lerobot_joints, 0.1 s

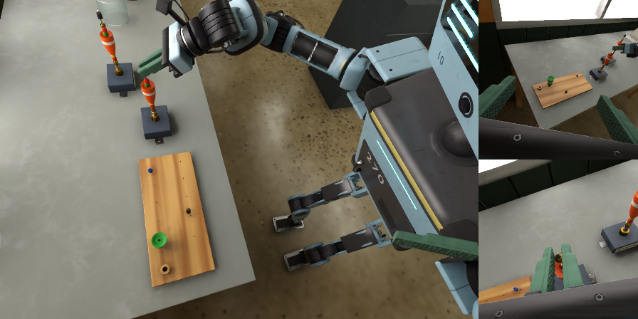R joints 104 55 -51 101 -133 78 43, 668 -373 232, 80 -10 -59, -12 -99 1, 11. L joints 123 51 -32 130 -94 90 44, 423 177 415, 74 -50 -44, -56 -83 -1, 110. Torso joints 379. Base. Camera 633 117 680, -25 -42 -87, -96 25 15
{"right_j1.pos": 104.0, "right_j2.pos": 55.1, "right_j3.pos": -51.1, "right_j4.pos": 100.6, "right_j5.pos": -132.6, "right_j6.pos": 78.2, "right_j7.pos": 42.6, "right_grip.pos": 10, "left_j1.pos": 122.8, "left_j2.pos": 51.1, "left_j3.pos": -31.7, "left_j4.pos": 130.0, "left_j5.pos": -94.1, "left_j6.pos": 90.2, "left_j7.pos": 44.0, "left_grip.pos": 100, "t1.pos": 379.4, "forward.pos": 0.0, "left.pos": 0.0, "turn_left.pos": 0.0}

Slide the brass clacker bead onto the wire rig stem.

{"right_j1.pos": 102.1, "right_j2.pos": 55.7, "right_j3.pos": -51.4, "right_j4.pos": 101.5, "right_j5.pos": -133.6, "right_j6.pos": 76.8, "right_j7.pos": 43.6, "right_grip.pos": 0, "left_j1.pos": 122.8, "left_j2.pos": 51.2, "left_j3.pos": -31.7, "left_j4.pos": 130.0, "left_j5.pos": -94.1, "left_j6.pos": 90.2, "left_j7.pos": 44.0, "left_grip.pos": 100, "t1.pos": 379.4, "forward.pos": 0.0, "left.pos": 0.0, "turn_left.pos": 0.0}
